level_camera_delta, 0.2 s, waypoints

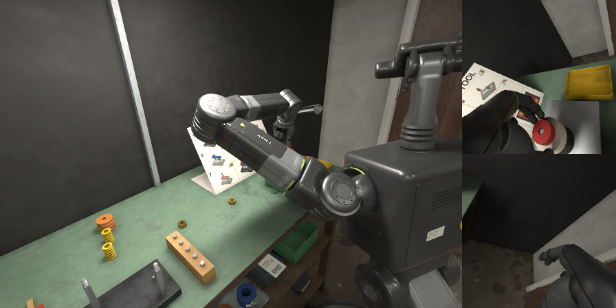R 769 218 969, 0 100 0, -31 0 95, 96, tips 15 -12 123, 23 106 124, 6 106 125, -10 40 67, -21 39 60. L 201 373 846, -1 100 0, -13 0 -99, 46, tips 15 -16 124, 24 -77 125, 6 -77 125, -10 -40 66, -22 -40 59. Base. Camera 553, -3 42 91, 100 7 0

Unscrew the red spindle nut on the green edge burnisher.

R501500500500500500500t500500500i500500500m500500500r500500500l499500500 L500500501499547499501t500500500i500500500m500501500r500500500l500500500 B500500500
